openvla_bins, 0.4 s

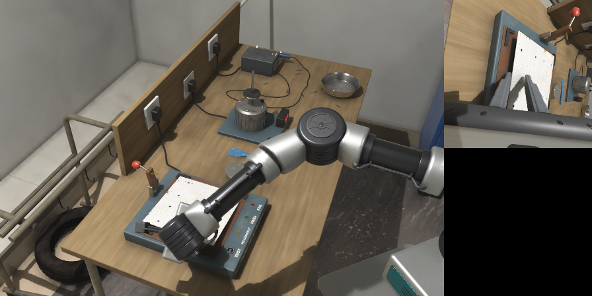R -106 208 1130, -10 12 99, 30 -94 15, 30. Camera 966, 1 -76 -65

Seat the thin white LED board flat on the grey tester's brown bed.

125 135 124 111 124 133 60
